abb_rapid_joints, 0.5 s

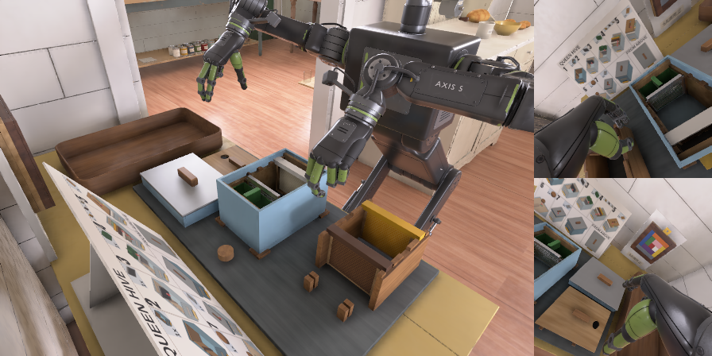R joints 120 65 -93 122 82 -83 58, 440 -248 240, 0 0 -100, 100 0 0, 96, tips 15 -12 123, 23 106 124, 6 106 125, -10 40 66, -21 39 60. L joints 104 43 -92 118 69 -82 77, 472 123 162, -3 -2 -100, -100 1 3, 24, tips 15 -27 125, 23 -66 126, 7 -66 126, -10 -39 63, -22 -39 57. Torso joints 330. Base. Camera 909 446 549, -54 -62 -57, -75 66 0
T_ROB_R: MoveAbsJ [119.6,64.8,-93.4,121.8,82.1,-83.0,57.6], vmax, fine, tool0;
T_ROB_R: g_MoveTo 96.0;
T_ROB_R: Set_thumb [15.1,-12.3,123.0];
T_ROB_R: Set_index [23.3,105.6,124.3];
T_ROB_R: Set_middle [6.2,106.1,125.3];
T_ROB_R: Set_ring [-9.8,40.0,66.2];
T_ROB_R: Set_little [-21.1,39.2,59.7];
T_ROB_L: MoveAbsJ [104.1,43.0,-92.0,118.0,68.9,-81.9,76.8], vmax, fine, tool0;
T_ROB_L: g_MoveTo 23.8;
T_ROB_L: Set_thumb [15.2,-27.4,124.7];
T_ROB_L: Set_index [23.5,-66.1,125.6];
T_ROB_L: Set_middle [6.8,-66.3,125.7];
T_ROB_L: Set_ring [-9.6,-39.4,62.6];
T_ROB_L: Set_little [-21.6,-39.3,57.1];
Set_torso [330.1];
Set_base [0.0,0.0,0.0];

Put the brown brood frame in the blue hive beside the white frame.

T_ROB_R: MoveAbsJ [119.5,64.8,-93.5,121.8,82.0,-83.0,57.6], vmax, fine, tool0;
T_ROB_R: Set_thumb [14.9,-11.9,123.1];
T_ROB_R: Set_index [23.1,105.6,124.3];
T_ROB_R: Set_ring [-9.8,40.3,66.3];
T_ROB_R: Set_little [-20.8,39.2,59.7];
T_ROB_L: MoveAbsJ [102.7,57.9,-93.9,114.6,67.8,-72.6,59.1], vmax, fine, tool0;
T_ROB_L: g_MoveTo 23.6;
T_ROB_L: Set_thumb [15.2,-26.8,124.7];
T_ROB_L: Set_index [23.3,-65.8,125.6];
T_ROB_L: Set_middle [6.8,-66.4,125.6];
T_ROB_L: Set_ring [-10.4,-40.3,65.8];
T_ROB_L: Set_little [-21.6,-39.3,59.1];
Set_base [0.0,-0.2,0.0];
